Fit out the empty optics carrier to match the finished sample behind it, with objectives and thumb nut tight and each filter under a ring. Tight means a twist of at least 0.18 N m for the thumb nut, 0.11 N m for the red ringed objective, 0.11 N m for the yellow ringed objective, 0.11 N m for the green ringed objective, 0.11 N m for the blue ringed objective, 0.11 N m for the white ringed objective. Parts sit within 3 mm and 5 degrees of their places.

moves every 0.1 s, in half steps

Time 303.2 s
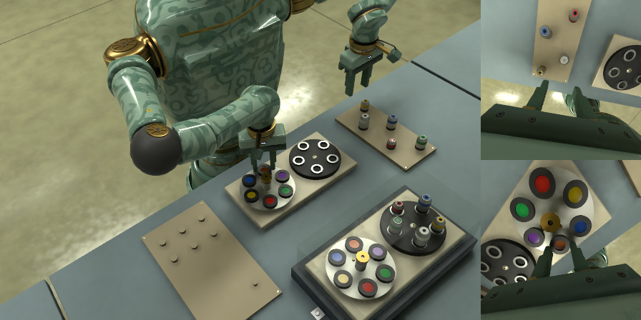C547 R498718442499600499401499489034e451641390 L565693487496600499419496441047e600637551

R499502502
hold
R499500502
hold
R500502500
hold
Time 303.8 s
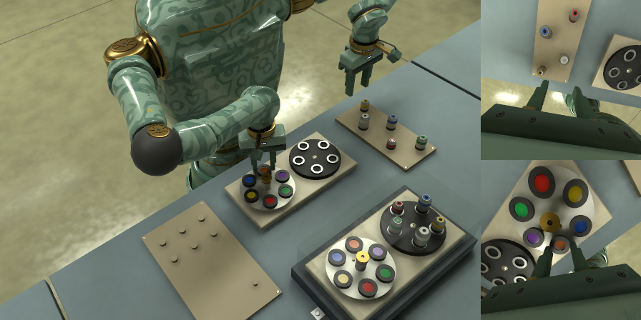C547 R498718442499600499401499489034e451641390 L565693487496600499419496441047e600637551

hold
R497502501
hold
R500500500
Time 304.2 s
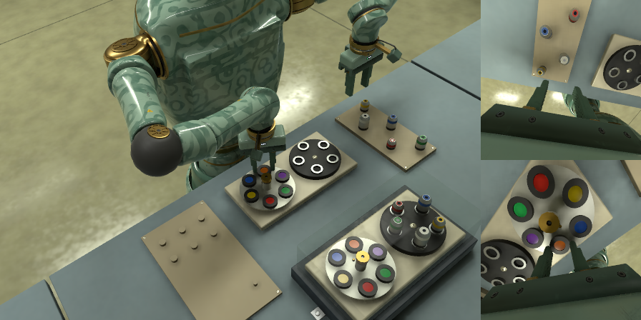C547 R498719442499600499401499489034e451641390 L565693487496600499419496441047e599637551

R500500500
hold
R500502500
hold
R499502502
R500502500
hold
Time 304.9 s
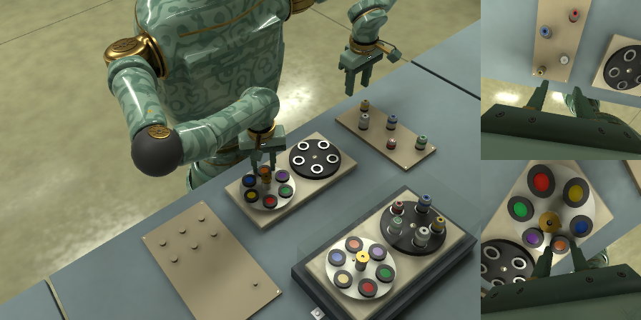C547 R498719442500600499401499489034e451642390 L565693487496600499419496441047e600637551

R498504499
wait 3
R500502500
R500500500
R500498500
hold
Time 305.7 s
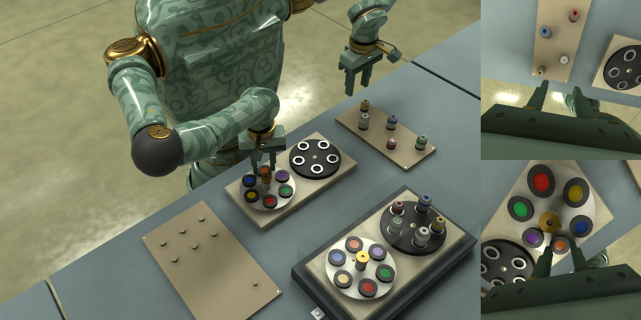C547 R498719442500600499401499489034e451642390 L565693487496600499419496441047e600637551

hold
R499496502
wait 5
R499498502
hold
hold
hold
R499500502500500500500
hold
hold
hold
R499500502500500500515
